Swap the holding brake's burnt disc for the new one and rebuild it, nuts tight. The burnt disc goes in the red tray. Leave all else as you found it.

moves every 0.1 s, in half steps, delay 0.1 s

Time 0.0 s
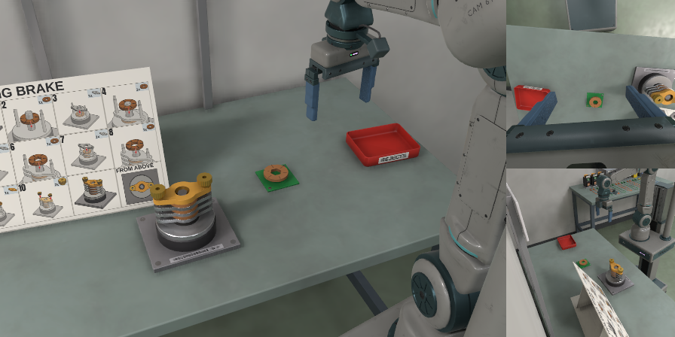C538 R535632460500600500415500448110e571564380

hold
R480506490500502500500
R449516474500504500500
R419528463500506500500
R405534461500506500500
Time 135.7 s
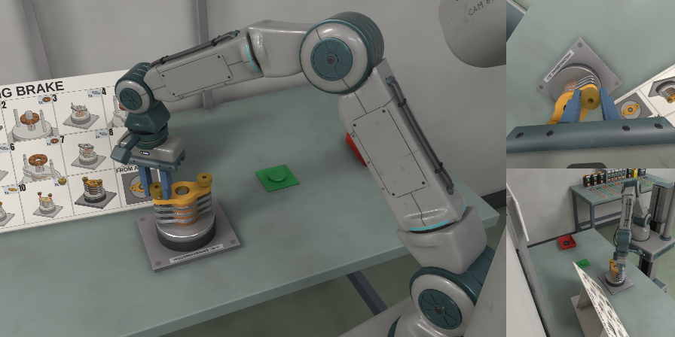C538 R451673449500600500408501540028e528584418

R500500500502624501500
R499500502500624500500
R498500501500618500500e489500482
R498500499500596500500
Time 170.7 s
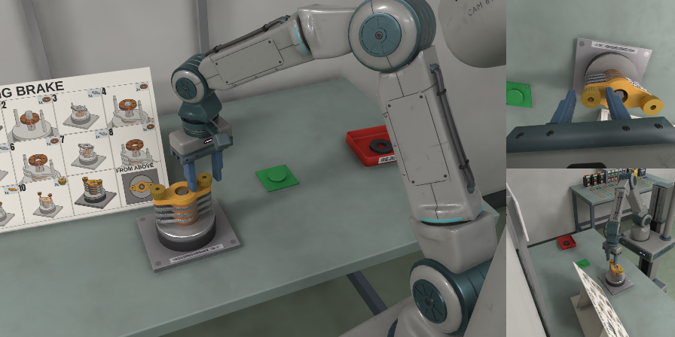C538 R472674458500600500419500441033e545578422

hold
R500500500500508500500
R500500500500550500500
R500500500500596500500
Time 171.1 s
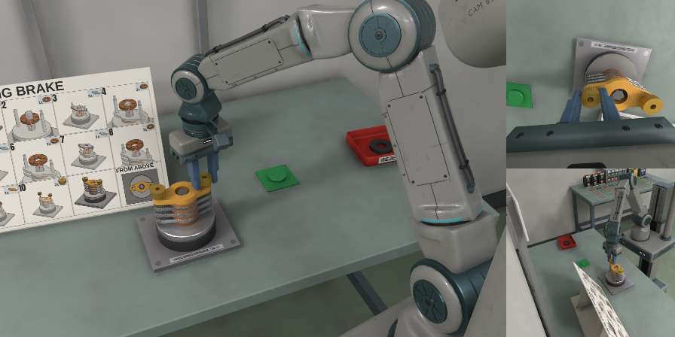C538 R472674458500600500416500445028e545578422

R501500498500622500500
R501500498500626500500
R501500498500626500500
R501500498500628500500
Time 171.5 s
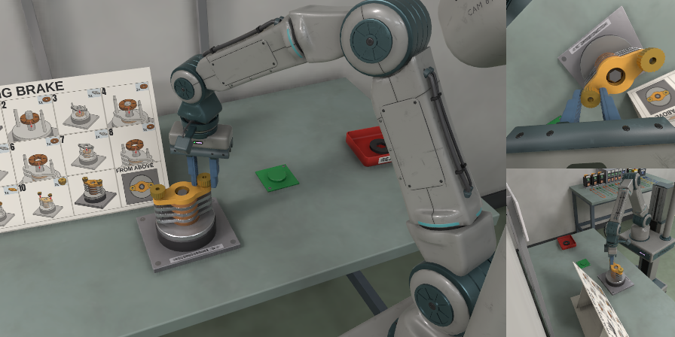C538 R473674458500600501403500526028e541577417

R501500498500628500500
R500498500499628502500e490498484
R500498500499628502500
R502498501500624500500
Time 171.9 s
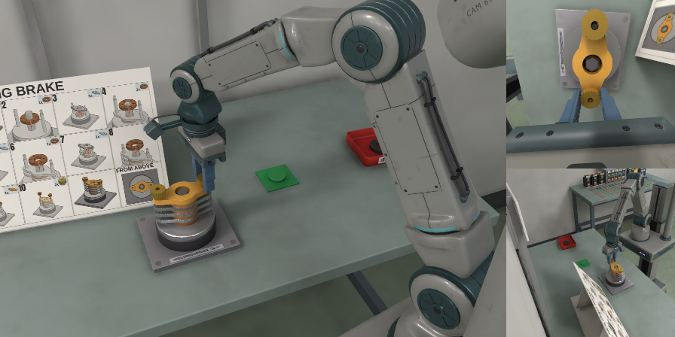C538 R473674458500600500450500586029e538577413

R500498500500598500500
R498498501500572500518
R500500500500540500500
R500500500
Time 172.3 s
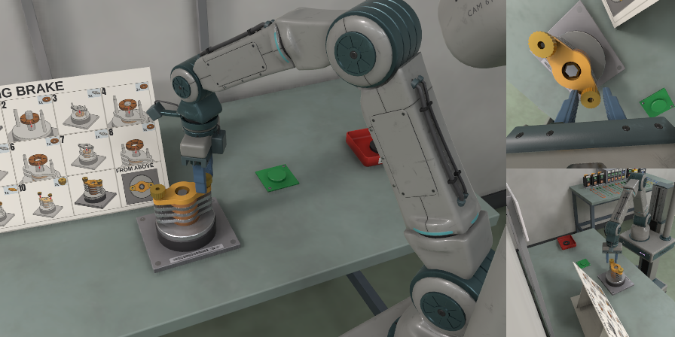C538 R473674457500600500522500597047e536576410

hold
hold
hold
R502480501
R501454498500500500532
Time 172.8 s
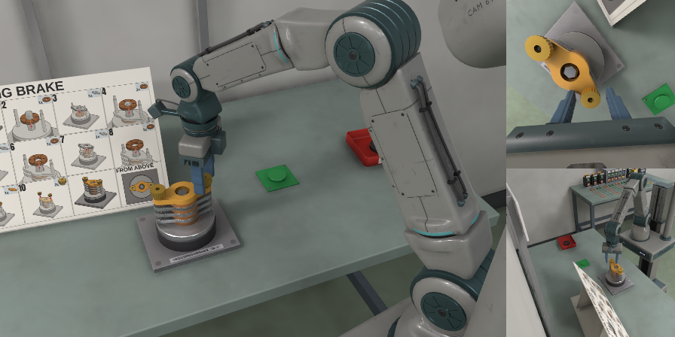C538 R473674457500600500525500597047e536576410

R493424494
R485410487
R480414475
R480432469
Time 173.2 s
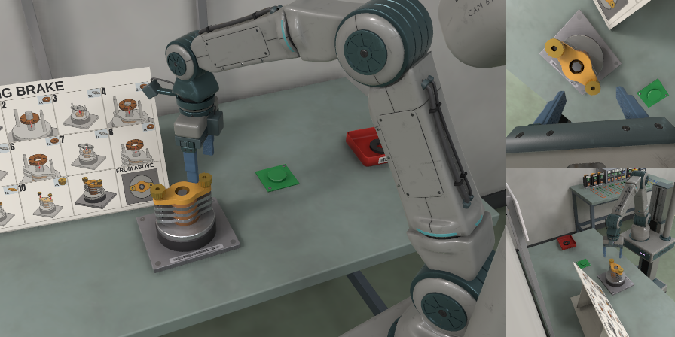C538 R472660456500600500525500597079e539574406

R486462477
hold
hold
R500500500
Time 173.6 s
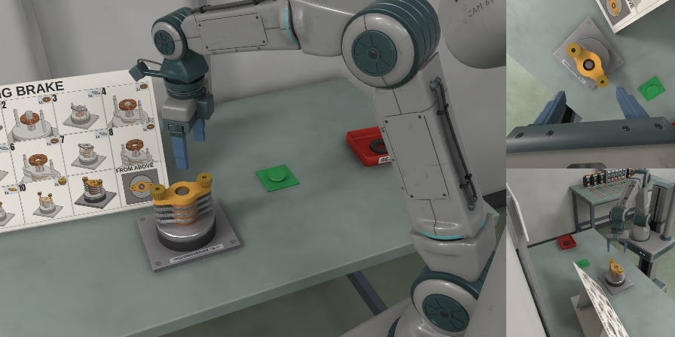C538 R469651451500600500525500597079e540573403

hold
hold
hold
hold
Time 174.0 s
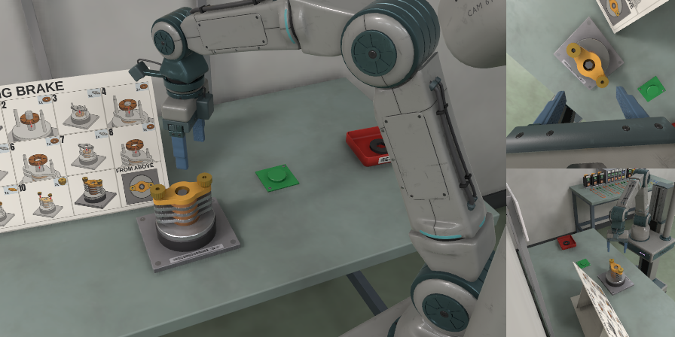C538 R469651451500600500525500597079e540573404

hold
hold
hold
hold
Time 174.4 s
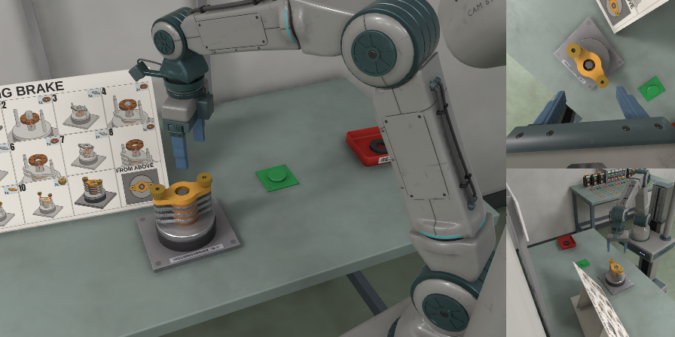C538 R469651451500600500525500597079e540573404

done
